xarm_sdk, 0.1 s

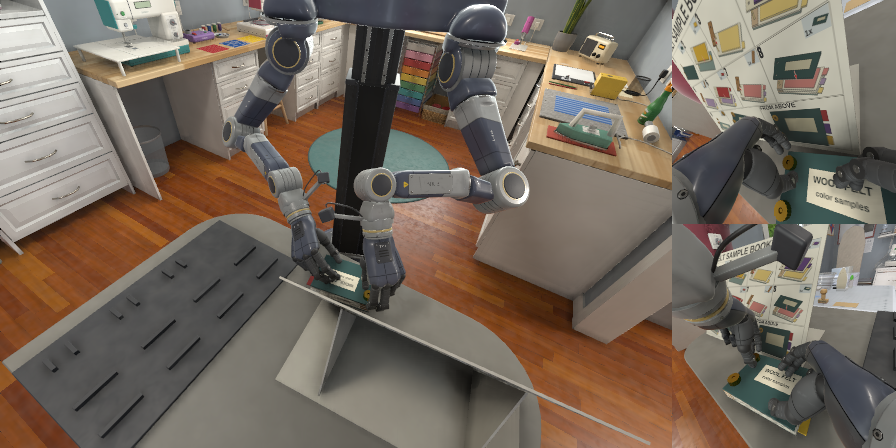R 442 -26 42, 13 70 -70, 99 -5 13, 42, tips 15 18 124, 24 77 125, 6 74 125, -10 40 66, -21 39 59. L 501 58 43, 0 -1 -100, -92 -38 0, 34, tips 15 -23 124, 23 -71 126, 6 -71 126, -10 -40 66, -21 -39 59. Base. Camera 883 -4 597, -73 -5 -69, -13 99 7
right.set_servo_cartesian([441.6, -25.5, 41.6, 169.4, -44.5, 94.5])
right.set_gripper_position(375)
right.move_thumb(15.5, 18.1, 124.2)
right.move_index(23.8, 76.6, 125.2)
right.move_middle(6.2, 74.2, 124.6)
right.move_ring(-10.0, 40.4, 65.8)
right.move_little(-21.4, 39.0, 59.5)
left.set_servo_cartesian([501.1, 58.1, 42.7, 179.9, -0.5, -67.6])
left.set_gripper_position(297)
left.move_thumb(15.1, -22.6, 124.0)
left.move_index(23.4, -71.1, 125.8)
left.move_middle(6.4, -71.2, 125.5)
left.move_ring(-10.0, -40.3, 65.5)
left.move_little(-21.2, -38.6, 58.9)
base.move(0.0, 0.0, 0.0)

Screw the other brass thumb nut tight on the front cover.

right.set_servo_cartesian([441.3, -26.2, 27.8, 170.9, -43.5, 93.5])
right.set_gripper_position(322)
right.move_thumb(6.0, 20.3, 123.3)
right.move_index(23.8, 76.8, 125.3)
right.move_middle(4.5, 68.9, 123.6)
right.move_ring(-10.1, 40.6, 65.8)
right.move_little(-20.9, 39.2, 59.4)
left.set_servo_cartesian([500.8, 58.4, 42.3, 180.0, -0.1, -67.9])
left.set_gripper_position(296)
left.move_thumb(15.7, -22.6, 124.0)
left.move_index(23.5, -71.0, 125.8)
left.move_middle(6.4, -71.1, 125.5)
left.move_ring(-10.0, -39.7, 64.8)
left.move_little(-21.0, -38.7, 59.0)
base.move(0.0, -0.2, 0.0)
